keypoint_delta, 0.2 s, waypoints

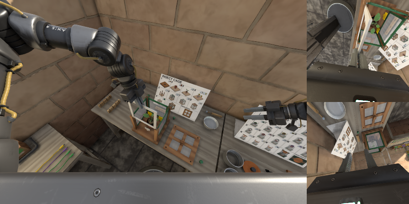R 489 460 281, -62 70 35, -50 -1 -87, 38. L -61 410 300, 27 95 -15, 50 0 87, 4. Base. Head 0 52. Camera 824, 0 79 62, 100 0 0

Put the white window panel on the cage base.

R500500500 L500521499498500496503500504 B500500500
